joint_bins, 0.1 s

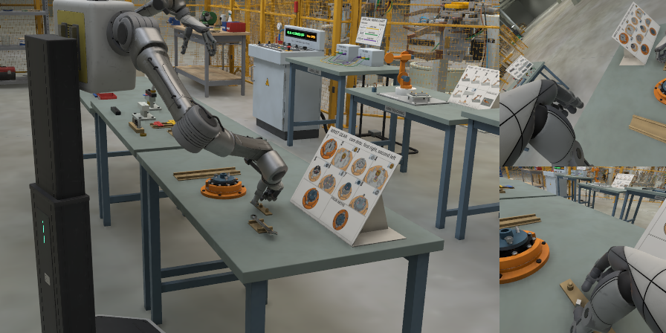R joints -5 55 -23 98 90 -38 -15, 439 -370 23, -17 47 -87, 94 34 0, 14, tips 16 29 122, 18 72 124, 7 47 80, -11 43 71. L joints 49 64 -26 128 82 -79 17, 568 210 467, 0 0 -100, -64 77 0, 104, tips 9 10 133, 25 -112 135, 6 -113 135, -11 -113 131. Torso joints 939. Base. Camera -840 -1970 743, 59 76 -28, 79 -61 2

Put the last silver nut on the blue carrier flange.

128 127 127 127 128 129 127 34 128 128 128 128 128 128 128 128 128 128 128 128 128 128 128 128 128 128 128 255 128 128 128 128 128 128 128 128 128 128 128 128 128 128 128 128
